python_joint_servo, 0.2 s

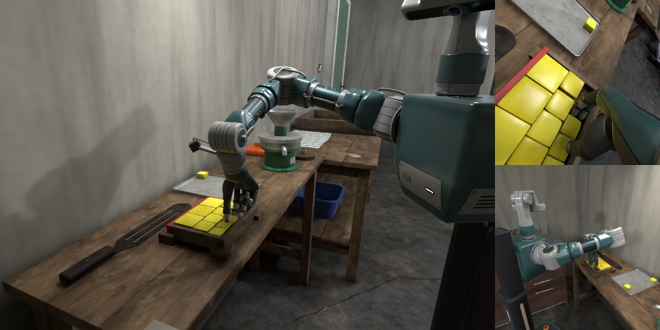R joints 108 42 -118 107 -81 89 -1, 475 -163 54, 14 29 -95, -46 -83 -32, 41, tips 14 18 125, 24 72 126, 6 74 125, -10 41 61, -22 40 55. Torso joints 602. Base. Camera 479 551 418, -6 -95 -30, -100 6 0
arm.servo_j([1.885, 0.726, -2.068, 1.871, -1.409, 1.560, -0.013])
arm.gripper.move(0.041)
arm.move_thumb(0.014, 0.018, 0.125)
arm.move_index(0.024, 0.072, 0.126)
arm.move_middle(0.006, 0.074, 0.125)
arm.move_ring(-0.010, 0.041, 0.061)
arm.move_little(-0.022, 0.040, 0.055)
torso.move(0.602)
base.move(0.000, 0.000, 0.000)

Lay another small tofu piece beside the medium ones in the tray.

arm.servo_j([1.906, 0.734, -2.069, 1.877, -1.396, 1.570, -0.018])
arm.gripper.move(0.047)
arm.move_thumb(0.015, 0.016, 0.125)
arm.move_index(0.024, 0.078, 0.125)
arm.move_middle(0.006, 0.078, 0.125)
arm.move_ring(-0.010, 0.040, 0.064)
arm.move_little(-0.021, 0.040, 0.057)
